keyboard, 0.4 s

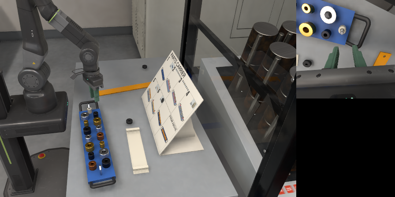R -235 730 1031, 0 100 0, -60 0 80, 30. Base. Camera 824, 1 58 82, 100 -2 0

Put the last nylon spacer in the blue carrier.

> d70 r2 w68 e1
